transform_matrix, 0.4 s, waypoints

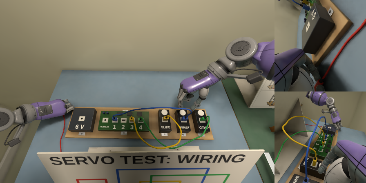R 323 -182 924, -41 4 -91, 3 100 3, 14, tips 16 27 124, 15 68 125, 6 44 74, -10 40 66. L 363 324 819, 52 12 -84, -23 97 0, 2, tips 17 -34 105, 19 -58 106, 6 -43 73, -10 -40 65. Base. Head 0 59. Camera 137 0 1339, 52 0 -86, 0 -100 0
right matrix: -0.912 0.028 -0.408 0.323 0.013 0.999 0.040 -0.182 0.409 0.032 -0.912 0.924; gripper: 0.014; thumb: 0.016 0.027 0.124; index: 0.015 0.068 0.125; middle: 0.006 0.044 0.074; ring: -0.010 0.040 0.066
left matrix: -0.820 -0.230 0.524 0.363 -0.195 0.973 0.122 0.324 -0.538 -0.002 -0.843 0.819; gripper: 0.002; thumb: 0.017 -0.034 0.105; index: 0.019 -0.058 0.106; middle: 0.006 -0.043 0.073; ring: -0.010 -0.040 0.065
base: 0.000 0.000 0.000
head: 0.001 1.028

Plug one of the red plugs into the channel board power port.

right matrix: -0.912 0.028 -0.408 0.323 0.013 0.999 0.040 -0.182 0.409 0.031 -0.912 0.924
left matrix: -0.822 -0.229 0.521 0.362 -0.193 0.973 0.124 0.325 -0.535 0.001 -0.845 0.822; gripper: 0.000; thumb: 0.019 -0.041 0.103; index: 0.020 -0.051 0.104; middle: 0.006 -0.043 0.069; ring: -0.010 -0.040 0.061
